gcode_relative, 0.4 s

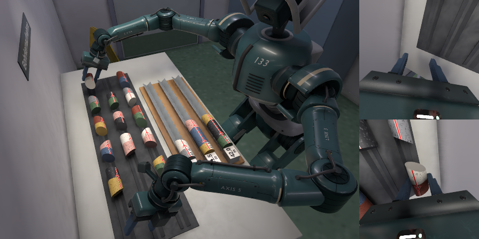R 646 -447 76, 48 0 -88, 88 0 48, 41. L 620 321 115, 49 -1 -87, -87 0 -49, 56. Base. Camera 623 591 732, -27 -66 -70, -92 39 -1

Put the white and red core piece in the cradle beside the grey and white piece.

T1 G91 G1 X-41.8 Y76.7 Z22.2 A0.0 B7.3 C0.0 S31.6
